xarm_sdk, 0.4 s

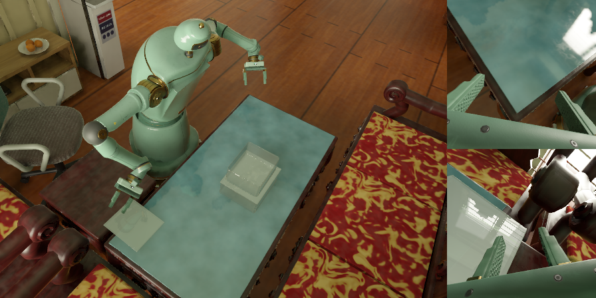R 309 -636 60, 9 -90 -42, -66 -37 65, 52. L 390 432 117, 49 -50 -71, -71 -70 0, 110. Camera 996 -1026 1354, -30 56 -77, 83 55 8
right.set_servo_cartesian([308.6, -635.6, 60.3, 122.7, -39.2, -16.6])
right.set_gripper_position(403)
left.set_servo_cartesian([390.0, 431.8, 116.7, -180.0, -44.7, -45.3])
left.set_gripper_position(850)

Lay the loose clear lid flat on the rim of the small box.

right.set_servo_cartesian([289.4, -631.8, 57.1, 109.9, -34.5, 4.1])
right.set_gripper_position(426)
left.set_servo_cartesian([389.7, 432.1, 116.6, -180.0, -44.7, -45.3])
